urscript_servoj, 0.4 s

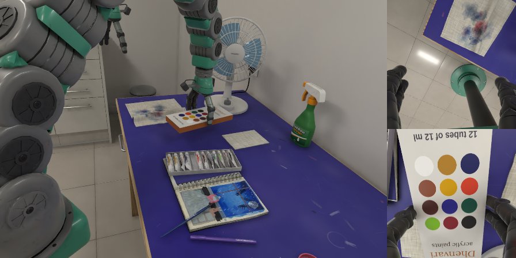R joints -9 15 3 19 -6 20 -63, 678 -159 87, 0 0 -100, 35 94 0, 96, tips 0 -59 146, 12 54 147, -12 54 147. L joints -1 8 0 20 0 26 83, 596 204 279, 0 0 -100, -14 -99 0, 126, tips 0 75 145, 12 -74 147, -12 -74 147. Camera -11 -615 498, 71 50 -50, 60 -80 7
servoj([-0.1513, 0.2619, 0.0580, 0.3310, -0.0970, 0.3438, -1.0970]) # right
rq_move(62) # right
set_thumb([0.000, -0.059, 0.146]) # right
set_index([0.012, 0.054, 0.147]) # right
set_middle([-0.012, 0.054, 0.147]) # right
servoj([-0.0120, 0.1360, -0.0039, 0.3416, 0.0077, 0.4558, 1.4478]) # left
rq_move(0) # left
set_thumb([0.000, 0.075, 0.145]) # left
set_index([0.012, -0.074, 0.147]) # left
set_middle([-0.012, -0.074, 0.147]) # left

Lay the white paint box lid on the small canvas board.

servoj([-0.1027, 0.3054, 0.1090, 0.2575, -0.1419, 0.3953, -1.2980]) # right
rq_move(92) # right
set_thumb([0.000, -0.041, 0.147]) # right
set_index([0.012, 0.040, 0.147]) # right
set_middle([-0.012, 0.040, 0.147]) # right
